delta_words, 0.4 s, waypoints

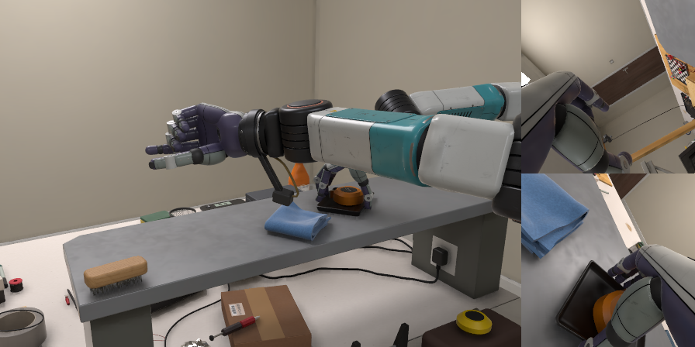R 170 390 1065, 4 100 9, -90 0 43, 90, tips 14 -6 123, 21 98 121, 3 99 123, -13 95 119, -28 94 103. L -150 197 728, -95 15 -28, 28 0 -96, 37, tips 15 -9 122, 15 -86 123, 7 -36 87, -9 -31 78, -18 -32 70. Camera 409, 0 30 96, 100 1 0

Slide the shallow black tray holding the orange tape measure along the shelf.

R left 8 down 1 near 6 ccw 1 close 15t501518502i500495502m501491500r500500500l500501500 L left 1 tipaway 0 open 1t500500500i500500500m500500500r500500500l500500500
